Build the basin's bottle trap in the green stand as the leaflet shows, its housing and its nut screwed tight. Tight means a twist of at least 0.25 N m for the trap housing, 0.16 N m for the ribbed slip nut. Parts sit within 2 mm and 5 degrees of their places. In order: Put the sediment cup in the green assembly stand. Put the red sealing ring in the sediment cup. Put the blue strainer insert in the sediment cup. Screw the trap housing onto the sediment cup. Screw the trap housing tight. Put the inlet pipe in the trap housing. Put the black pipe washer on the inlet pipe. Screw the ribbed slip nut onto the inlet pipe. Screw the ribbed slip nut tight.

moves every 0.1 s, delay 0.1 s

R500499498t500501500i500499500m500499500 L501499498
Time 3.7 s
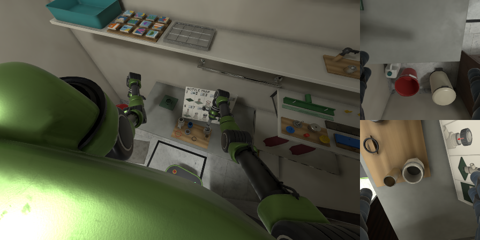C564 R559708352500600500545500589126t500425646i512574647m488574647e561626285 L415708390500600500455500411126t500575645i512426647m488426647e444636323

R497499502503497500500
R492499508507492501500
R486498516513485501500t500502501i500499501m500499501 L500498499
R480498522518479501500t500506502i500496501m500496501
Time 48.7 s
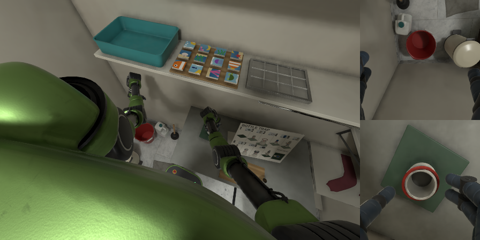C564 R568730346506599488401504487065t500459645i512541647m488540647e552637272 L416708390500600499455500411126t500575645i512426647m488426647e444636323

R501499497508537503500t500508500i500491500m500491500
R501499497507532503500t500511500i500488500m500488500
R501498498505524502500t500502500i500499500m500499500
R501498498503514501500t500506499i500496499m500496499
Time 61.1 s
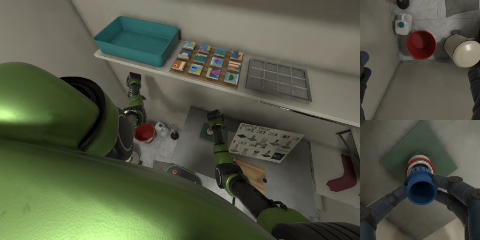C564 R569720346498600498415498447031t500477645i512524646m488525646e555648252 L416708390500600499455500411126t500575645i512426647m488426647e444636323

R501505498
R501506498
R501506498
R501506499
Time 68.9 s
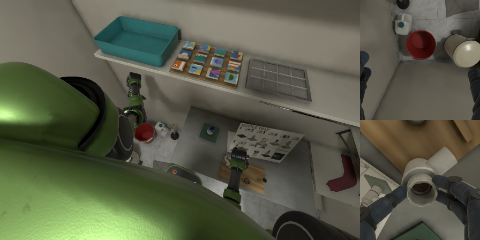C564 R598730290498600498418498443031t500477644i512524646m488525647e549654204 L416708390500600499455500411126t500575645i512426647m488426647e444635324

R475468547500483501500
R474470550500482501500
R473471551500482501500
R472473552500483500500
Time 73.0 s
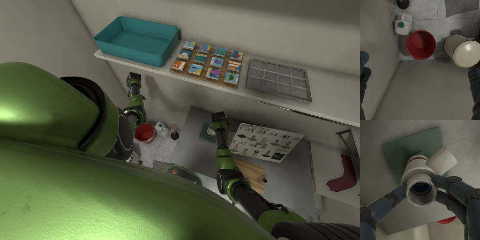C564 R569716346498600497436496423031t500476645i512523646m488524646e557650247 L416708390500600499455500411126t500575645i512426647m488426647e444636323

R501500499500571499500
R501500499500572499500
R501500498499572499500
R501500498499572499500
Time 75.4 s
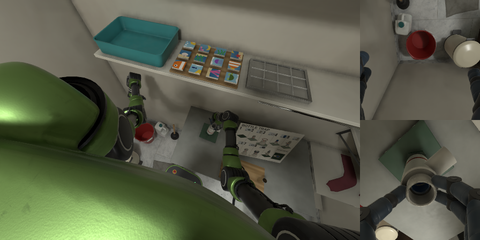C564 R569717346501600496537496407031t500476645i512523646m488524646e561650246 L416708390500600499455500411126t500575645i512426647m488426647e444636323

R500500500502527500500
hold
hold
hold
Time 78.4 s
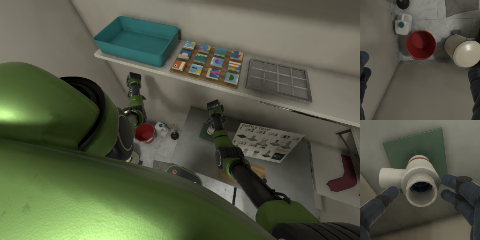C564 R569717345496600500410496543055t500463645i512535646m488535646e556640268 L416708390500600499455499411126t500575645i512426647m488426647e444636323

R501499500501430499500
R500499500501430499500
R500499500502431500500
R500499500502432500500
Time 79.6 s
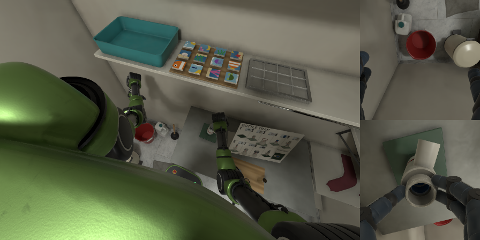C564 R568717346498600497441497419033t500474646i512523647m488525647e557650247 L416708390500600499455500411126t500575645i512426647m488426647e444636323

R502499499500570499500i500486495
R501499499500570499500t500520493i500484495m500482494
R501499498500570499500
R501498498499570499500
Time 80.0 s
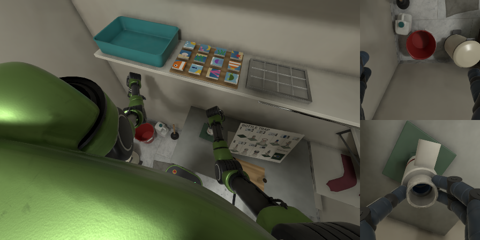C564 R569718346496600499401496488031t500477644i512523646m488525646e555646258 L416708390500600499455500411126t500575645i512426647m488426647e444636323

R501498497499570499500
R501498497499570499500
R501499497499570500500
R500499497499570500500
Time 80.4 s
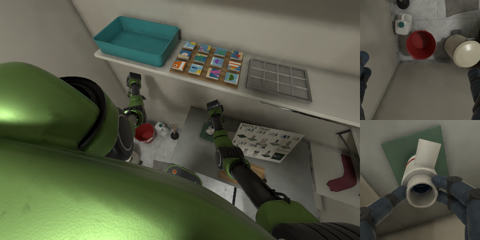C564 R569718345498600503431496572031t500476644i512523646m488525646e557636274 L416708390500600499455500411126t500575645i512426647m488426647e444636323

R500499497499570501500
R500499497499570501500
R500499497499570501500
R500499497499570502500
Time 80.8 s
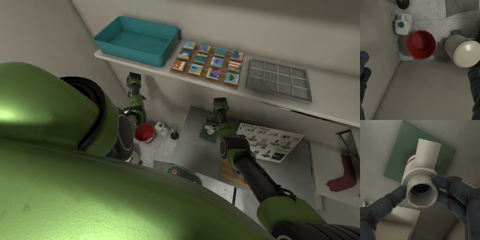C564 R568718345501600504506496600031t500477644i512523646m488525646e562631279 L416708390500600499455500411126t500575645i512426647m488426647e444636323

R500499498499570502500
R500499498500571502500
R499499498500571501500
R499499498501570501500
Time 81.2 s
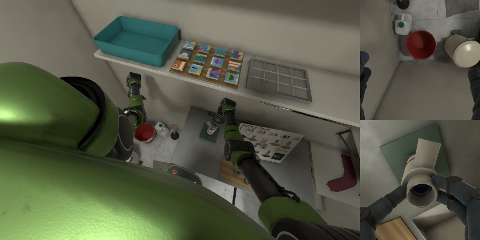C564 R569718345503600502571497570031t500477644i512523646m488525646e566634275 L416708390500600499455499411126t500575645i512426647m488426647e444636323

R499499499501570501500
R499499499501570501500
R499499499501571501500
R500499499502571501500
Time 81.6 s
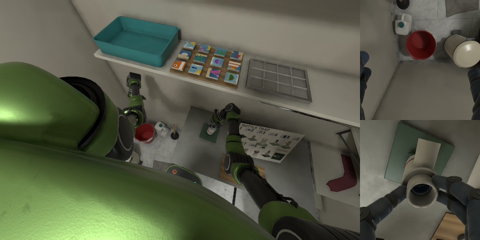C564 R568718345504600499599496485031t500477644i512523646m488525646e565645258 L415708390500600499455500411126t500575645i512426647m488426647e444636323

R500499499502570501500
R500499499502569500500
R500499500502567500500
R500499501502559500500
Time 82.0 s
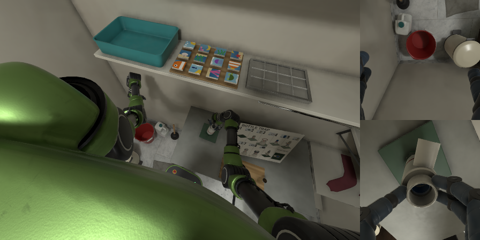C564 R568718345502600496564496423031t500476644i512523646m488525646e562649249 L415708390500600499455500411126t500575645i512426647m488426647e444636323

R500499501502539500500
hold
hold
hold
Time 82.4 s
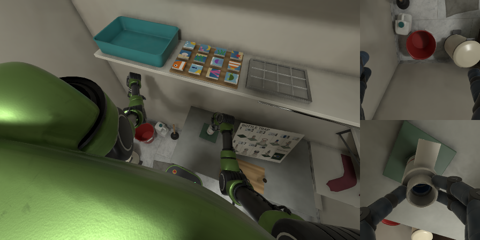C564 R568718346500600497516497401031t500477644i512523646m488525646e560651245 L416708390500600499455500411126t500575645i512426647m488426647e444636323

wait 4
R500498498
hold
hold
Rt500517495i500486496m500483495
R500498499500496500500t500508498i500493498m500492498
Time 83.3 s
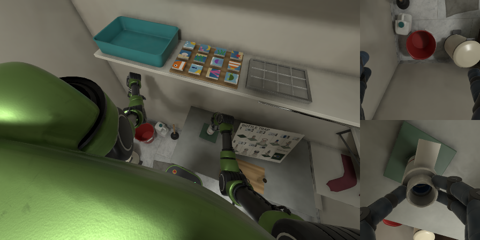C564 R568718346501600497515497401031t500476644i512523646m488525646e559651244 L415708390500600499455499411126t500575645i512426647m488426647e444636323

R500498498500478500500t500499500i500501500m500501500
R500499498500458500500t500499500i500502500m500502500
R500499498500443500500t500498500i500503500m500503500
R500499499501435501500t500497500i500504500m500504500
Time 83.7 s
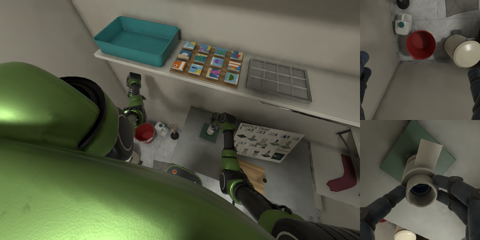C564 R568718346502600497544496410035t500474645i512525646m488527647e560651246 L416708390500600499455500411126t500575645i512426647m488426647e444636323

R500499499501432501500t500490500i500510500m500509500
R500499499501430501500t500489500m500508500
R500499499500430501500t500492500i500507500
R500499498499430501500m500502500
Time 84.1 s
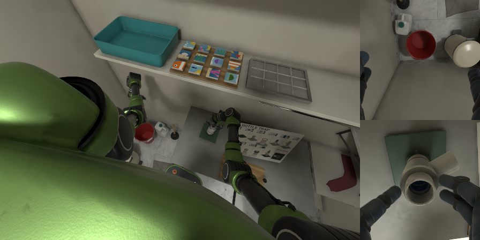C564 R568718345504600500595496469052t500465645i512533646m488535647e564647255 L415708390500600499455500411126t500575645i512426647m488426647e444636323

R501498498499431501500
R501498497499431501500
R501498497499431500500
R501498497499430500500
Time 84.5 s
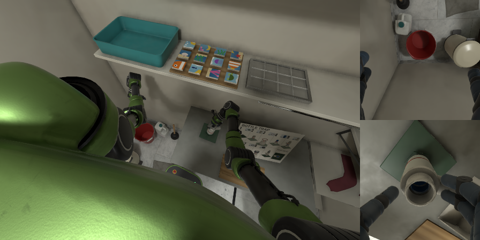C564 R568718345502600503587497549056t500463645i512535646m488536646e566639269 L415708390500600499455499411126t500575645i512426647m488426647e444636323

R501498497499430500500
R501498497499430499500
R501499497499431499500
R501499498499431499500
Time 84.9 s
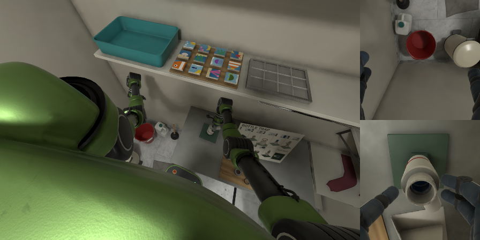C564 R568718345499600504512497599056t500463645i512535646m488536646e562631279 L415708390500600499455499411126t500575645i512426647m488426647e444636323

R502499498500430499500
R502499499500430499500
R502499498500430498500
R501499499500430498500
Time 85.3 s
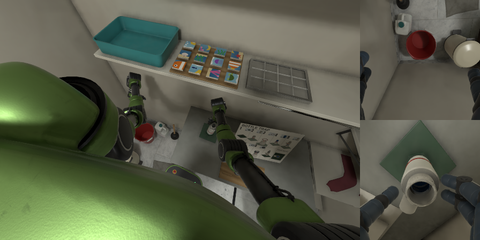C564 R569718345496600502443496582056t500463645i512535646m488536646e558633277 L416708390500600499455499411126t500575645i512426647m488426647e444636323

R501499499501430499500
R501499499501430499500
R501499499501430499500
R501499499501430499500
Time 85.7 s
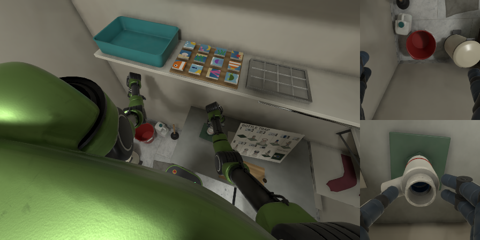C564 R569718345496600499401496513056t500463645i512535646m488536646e555642265 L416708390500600499455500411126t500575645i512426647m488426647e444636323

R501499499502430499500
R500499499502431500500
R500499500502432500500
R500499500502435500500t500501500m500499500
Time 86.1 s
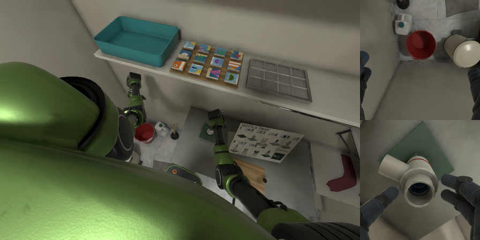C564 R568718345498600496423496436056t500463645i512535646m488536647e556649252 L416708390500600499455500411126t500575645i512426647m488426647e444636323

R501499501503450500500t500509500i500491500m500491500
R501499500503472500500t500512500i500488500m500488500
R501499499502502500500t500511500i500488500m500488500
R501499498500530501500t500511500i500489500m500489500
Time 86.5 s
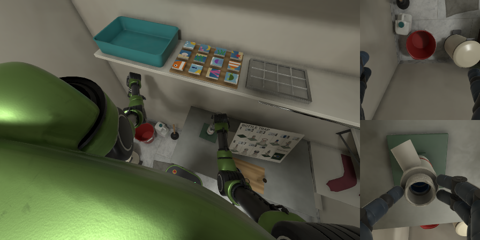C564 R568718346500600497466497406039t500471645i512527646m488527647e557651245 L416708390500600499455500411126t500575645i512426647m488426647e444636323

R501500498500551501500t500503499i500499499m500498499
R501500499500563500500t500511496i500494498m500493497
R501500499500568499500t500518493i500488496m500486495
R501499499500570499500t500519493i500487496m500485495
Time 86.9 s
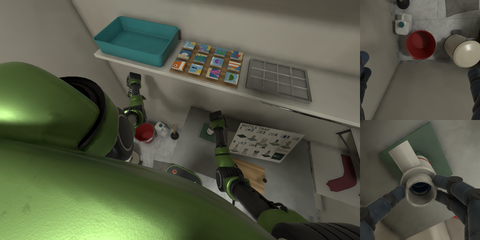C564 R569718346497600497420496440032t500475644i512524646m488525646e556649249 L416708390500600499455500411126t500575645i512426647m488426647e444635323

R501499499500570499500t500519493i500484495m500483495
R501499498500570499500
R501498498499570499500
R501498497499569499500
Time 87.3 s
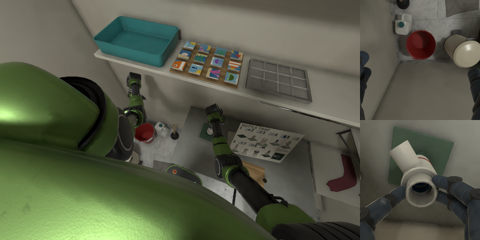C564 R569718345496600501402496519031t500476644i512523646m488524646e555644262 L416708390500600499455500411126t500575645i512426647m488426647e444636323

R501498498499569500500
R500498497499570500500
R500498497499570500500
R500498497499570501500
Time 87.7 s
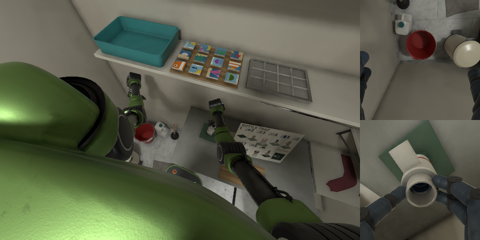C564 R569718345499600503448496585031t500476644i512523646m488524646e557635274 L416708390500600499455500411126t500575645i512426647m488426647e444636323

R500498497499570501500
R500498497499570502500
R499499497499570502500
R499499498500570502500
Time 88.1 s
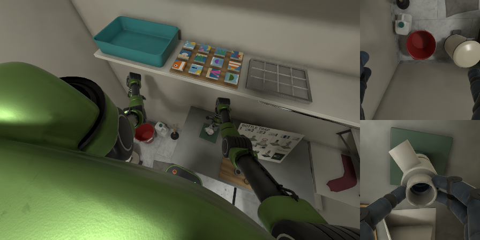C564 R569718345502600503527497596031t500476644i512523646m488524646e562631279 L416708390500600499455499411126t500575645i512426647m488426647e444636322

R499499498500570501500
R499499499501570501500
R498499499501570502500
R499499499501570502500
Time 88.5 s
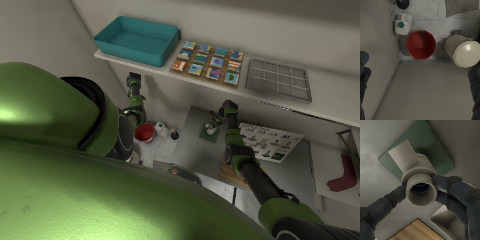C564 R568718345504600501589496545031t500476644i512523646m488524646e566637272 L415708390500600499455499411126t500575645i512426647m488426647e444636323

R499499499501570502500
R499499500502570501500
R500499500502571501500
R500499500502571500500
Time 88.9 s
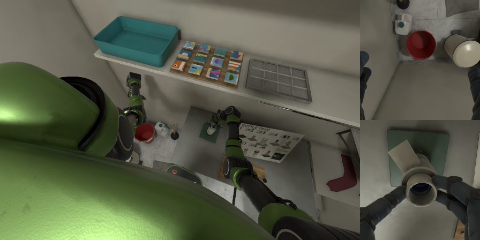C564 R568718345504600498594496465031t500476644i512523646m488524646e565645258 L415708390500600499455500411126t500575645i512426647m488426647e444636323

R500499500502569500500
R500499500502567500500
R500499501503559500500
R500499501503539500500
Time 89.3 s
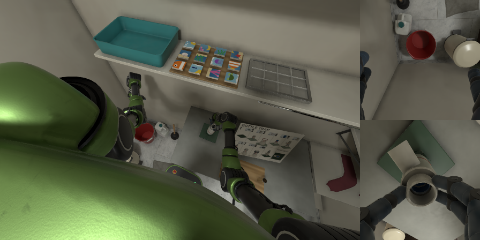C564 R568718345501600496531496405031t500476644i512523646m488524646e560651246 L416708390500600499455500411126t500575645i512426647m488426647e444636323

hold
hold
hold
hold
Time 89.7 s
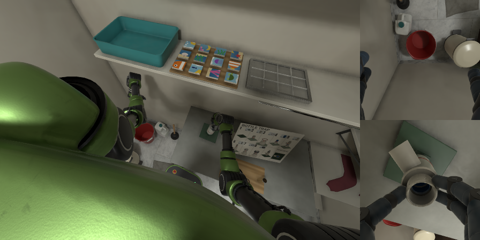C564 R568718346501600497515497401031t500476644i512523646m488524646e559651244 L416708390500600499455500411126t500575645i512426647m488426647e444636323

Rt500516495i500486496m500484495
R500499499500496500500t500507498i500494498m500493498
R500499498500478500500t500499500i500501500m500501500
R500499498500458500500t500499500i500502500m500502500
R500499498500443500500t500498500i500503500m500503500
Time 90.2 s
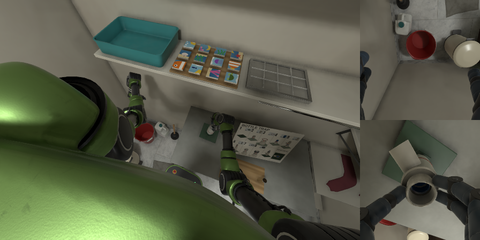C564 R568718346501600497528497404034t500474644i512525646m488525646e560651245 L416708390500600499455500411126t500575645i512426647m488426647e444636323

R500499499500435501500t500497500i500504500m500504500
R500499499501432501500t500490500i500509500m500509500
R500498499501430501500t500489501
R500499498500430501500t500493501i500507500
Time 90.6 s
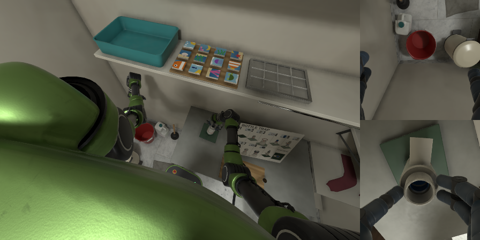C564 R568719345504600499587496450046t500468644i512531646m488531646e563648252 L416708390500600499455500411126t500575645i512426647m488426647e444636323

R500498498500430501500
R501498498499430501500
R501498498499431501500
R501498498499431500500
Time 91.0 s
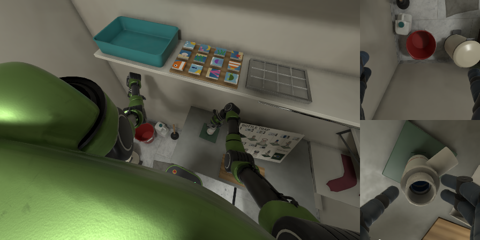C564 R568719345503600502595496531055t500463645i512535646m488535646e566641265 L415708390500600499455500411126t500575645i512426647m488426647e444636323

R501499497499431500500
R501498497499430500500
R501498497499430499500
R501498497499430499500
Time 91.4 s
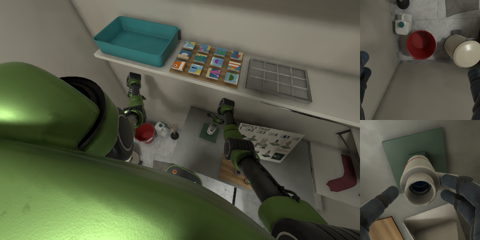C564 R568719345500600504542497591055t500463645i512536646m488535646e565633277 L415708390500600499455499411126t500575645i512426647m488426647e444636323

R501499498499431499500
R501499498499431499500
R501499498500430499500
R501499498500430499500
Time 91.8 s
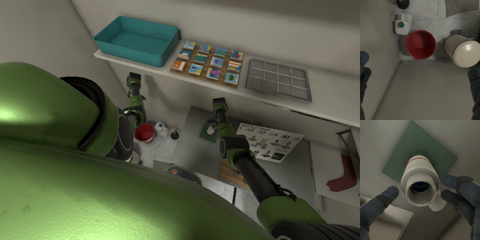C564 R568718345497600502462497592055t500463645i512536646m488535646e560631279 L416708390500600499455499411126t500575645i512426647m488426647e444636323

R502499499501430499500
R502499499501430498500
R501499499501430499500
R501499499501430499500
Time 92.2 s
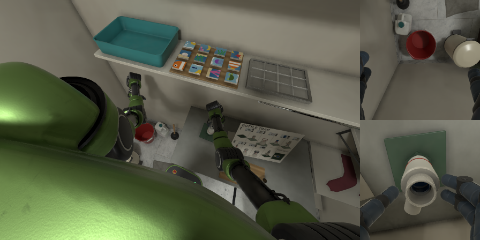C564 R569718345496600500406496534055t500463645i512536646m488535646e556640269 L416708390500600499455499411126t500575645i512426647m488426647e444636323

R501499499501430499500
R501499499502430499500
R500499500502431500500
R500499500502432500500
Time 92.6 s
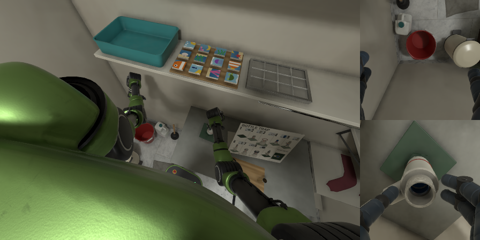C564 R569718345497600497412496453055t500463645i512536646m488535646e555647255 L416708390500600499455500411126t500575645i512426647m488426647e444636323

R500499500502435500500t500501500m500499500
R500499500503450500500t500509500i500491500m500491500
Rt500512500i500488500m500488500
R501499500501502501500t500512500m500488500
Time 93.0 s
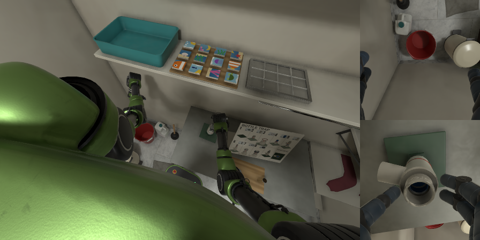C564 R568718346500600497463497407047t500467645i512532646m488531647e557651246 L416708390500600499455500411126t500575645i512426647m488426647e444636323

R501499499500531501500t500512500i500489500m500488500
R501499499500552500500t500498500i500489500m500495500
R501500498501564499500t500504499i500498500m500497499
R501500498501568499500t500516494i500493497m500490496
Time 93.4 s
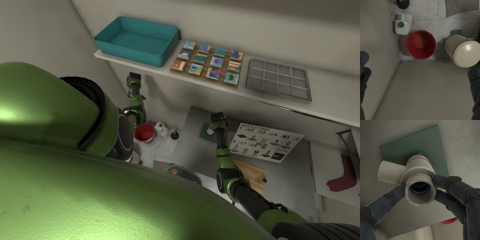C564 R568718346498600497433496426034t500472646i512522647m488523647e557650247 L416708390500600499455500411126t500575645i512426647m488426647e444636323

R502499499501570499500t500527489i500488495m500484494
R502499499500571499500t500528488i500484494m500480493
R501499499499571499500i500482494m500478492
R501498498499560499500t500525490m500477492
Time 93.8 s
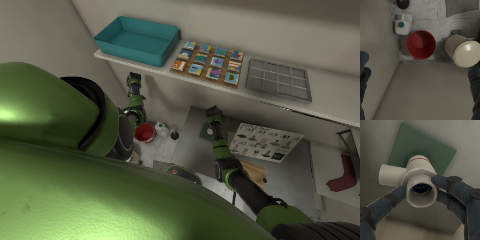C564 R569719346497600501401496510030t500476644i512523646m488524647e555644262 L416708390500600499455500411126t500575645i512426647m488426647e444636323

R501498498499538499500
hold
hold
hold
